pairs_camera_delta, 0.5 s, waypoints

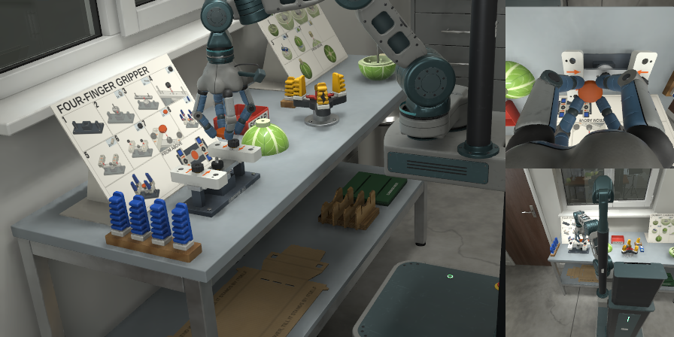R -62 -90 1630, 5 91 40, -96 15 -23, 37, tips 0 -26 157, 27 0 157, 0 30 157, -28 0 157. Base. Camera 706, -9 -91 -40

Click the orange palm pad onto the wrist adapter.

position x=-21 y=+37 z=-20 rotation rx=-0.3 ry=-0.2 rz=+0.3 grip=-15 thumb thumb_x=+0 thumb_y=+28 thumb_z=-15 index index_x=-41 index_y=+2 index_z=-28 middle middle_x=-2 middle_y=-45 middle_z=-31 ring ring_x=+42 ring_y=+2 ring_z=-29 | base forward=+0 left=+0 turn_left=+0.0
